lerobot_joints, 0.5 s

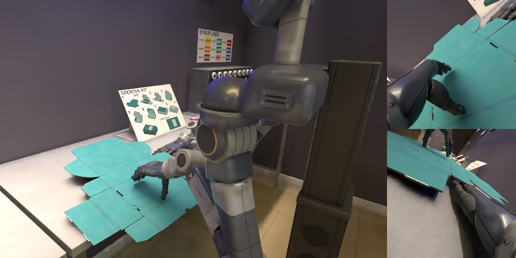R joints 38 46 -48 50 94 -86 -93, 537 -169 832, 3 40 -91, 8 91 40, 31, tips 55 104 74, 27 145 95, 4 154 102, -17 145 97, -40 122 85. L joints -20 -15 -9 131 -24 -64 24, 395 102 907, 32 -2 -95, -95 5 -32, 96, tips 16 9 123, 21 -106 124, 4 -107 125, -13 -107 122, -28 -104 102. Torso joints 580. Base. Camera -129 650 1368, 52 -79 -31, -83 -56 4
{"right_j1.pos": 38.1, "right_j2.pos": 46.3, "right_j3.pos": -48.2, "right_j4.pos": 49.8, "right_j5.pos": 93.7, "right_j6.pos": -86.5, "right_j7.pos": -92.9, "right_grip.pos": 32, "right_thumb_x.pos": 55.3, "right_thumb_y.pos": 103.7, "right_thumb_z.pos": 74.4, "right_index_x.pos": 26.8, "right_index_y.pos": 145.2, "right_index_z.pos": 95.1, "right_middle_x.pos": 4.2, "right_middle_y.pos": 153.6, "right_middle_z.pos": 101.9, "right_ring_x.pos": -17.3, "right_ring_y.pos": 145.0, "right_ring_z.pos": 97.3, "right_little_x.pos": -39.8, "right_little_y.pos": 122.3, "right_little_z.pos": 85.2, "left_j1.pos": -19.7, "left_j2.pos": -15.5, "left_j3.pos": -8.9, "left_j4.pos": 131.4, "left_j5.pos": -24.4, "left_j6.pos": -64.3, "left_j7.pos": 24.2, "left_grip.pos": 100, "left_thumb_x.pos": 15.6, "left_thumb_y.pos": 9.1, "left_thumb_z.pos": 122.8, "left_index_x.pos": 21.1, "left_index_y.pos": -105.7, "left_index_z.pos": 124.2, "left_middle_x.pos": 3.7, "left_middle_y.pos": -106.6, "left_middle_z.pos": 125.4, "left_ring_x.pos": -12.6, "left_ring_y.pos": -106.9, "left_ring_z.pos": 121.5, "left_little_x.pos": -28.2, "left_little_y.pos": -104.4, "left_little_z.pos": 102.2, "t1.pos": 580.1, "forward.pos": 0.0, "left.pos": 0.0, "turn_left.pos": 0.0}

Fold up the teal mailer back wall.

{"right_j1.pos": 32.9, "right_j2.pos": 45.1, "right_j3.pos": -45.7, "right_j4.pos": 48.9, "right_j5.pos": 96.3, "right_j6.pos": -83.5, "right_j7.pos": -92.7, "right_grip.pos": 32, "right_thumb_x.pos": 54.7, "right_thumb_y.pos": 104.0, "right_thumb_z.pos": 74.4, "right_index_x.pos": 27.2, "right_index_y.pos": 144.5, "right_index_z.pos": 95.3, "right_middle_x.pos": 4.5, "right_middle_y.pos": 153.3, "right_middle_z.pos": 102.2, "right_ring_x.pos": -17.3, "right_ring_y.pos": 145.0, "right_ring_z.pos": 97.3, "right_little_x.pos": -39.8, "right_little_y.pos": 122.3, "right_little_z.pos": 85.1, "left_j1.pos": -19.2, "left_j2.pos": -13.4, "left_j3.pos": -8.3, "left_j4.pos": 130.6, "left_j5.pos": -22.5, "left_j6.pos": -67.3, "left_j7.pos": 22.5, "left_grip.pos": 100, "left_thumb_x.pos": 13.6, "left_thumb_y.pos": 7.1, "left_thumb_z.pos": 123.3, "left_index_x.pos": 21.1, "left_index_y.pos": -105.7, "left_index_z.pos": 124.2, "left_middle_x.pos": 3.8, "left_middle_y.pos": -106.6, "left_middle_z.pos": 125.5, "left_ring_x.pos": -12.6, "left_ring_y.pos": -106.9, "left_ring_z.pos": 121.5, "left_little_x.pos": -28.2, "left_little_y.pos": -104.4, "left_little_z.pos": 102.2, "t1.pos": 580.1, "forward.pos": -0.1, "left.pos": -0.1, "turn_left.pos": 0.0}
